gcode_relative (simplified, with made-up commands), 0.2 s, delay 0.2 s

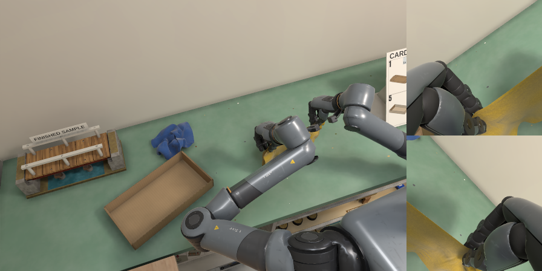R 518 -133 152, 0 0 -100, 99 15 0, 0, tips 17 38 125, 24 52 125, 6 52 126, -13 48 121. L 498 63 152, 0 0 -100, -100 -5 0, 0, tips 16 -35 124, 24 -50 125, 6 -49 125, -13 -48 121. Camera -50 464 1027, 60 -19 -77, -38 -92 -7

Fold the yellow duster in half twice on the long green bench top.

T1 G91 G1 X6.4 Y0.9 Z-10.3 A-0.4 B0.5 C0.0 S0.0
T2 G91 G1 X7.0 Y0.7 Z-10.8 A-0.1 B0.4 C-0.5 S0.0
